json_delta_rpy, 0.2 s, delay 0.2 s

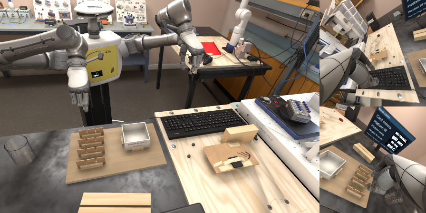R 535 -264 188, 8 -4 -100, 89 -45 9, 13, tips 15 30 134, 17 72 135, 7 47 80, -11 44 72. L 677 130 307, 0 0 -100, -100 0 0, 15, tips 15 -27 135, 16 -70 136, 7 -47 80, -11 -43 71. Base. Camera 1118 -436 657, -56 55 -62, 64 76 9

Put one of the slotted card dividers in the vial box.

{"right": {"position": {"x": 0.0, "y": -0.1, "z": -23.8}, "grip": 0.09, "thumb": {"thumb_x": -0.2, "thumb_y": -3.0, "thumb_z": 0.8}, "index": {"index_x": -0.2, "index_y": 1.6, "index_z": 0.8}, "middle": {"middle_x": 0.0, "middle_y": -0.1, "middle_z": 1.3}}, "left": {"grip": 0.08, "thumb": {"thumb_x": 0.2, "thumb_y": 1.1, "thumb_z": 0.6}, "index": {"index_x": -0.5, "index_y": -4.4, "index_z": 1.2}}}
